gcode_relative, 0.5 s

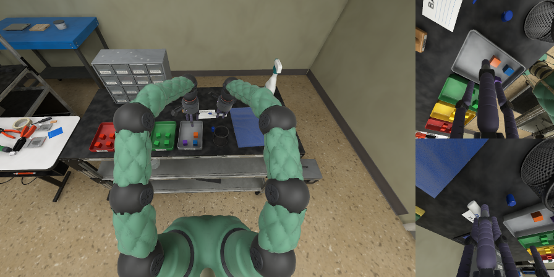R 709 -95 89, 18 13 -98, -98 6 -17, 25. L 645 69 116, 0 0 -100, -50 -87 0, 50. Camera 49 -2 789, 57 -1 -82, -3 -100 0

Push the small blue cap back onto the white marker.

T1 G91 G1 X-54.1 Y-10.9 Z37.5 A18.0 B-6.4 C-5.9 S0.0
T2 G91 G1 X6.7 Y-33.2 Z-17.9
